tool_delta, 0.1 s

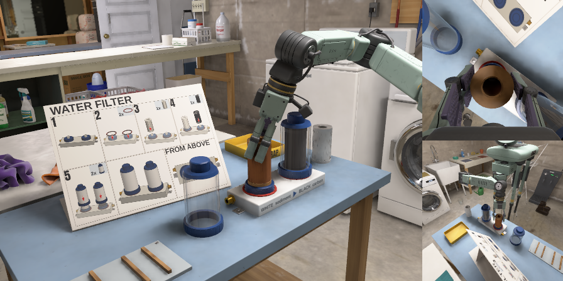R 97 322 881, -33 94 9, 24 0 97, 61. Camera 1264, -1 32 95, 100 5 0

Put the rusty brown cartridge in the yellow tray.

R500500500500500500460
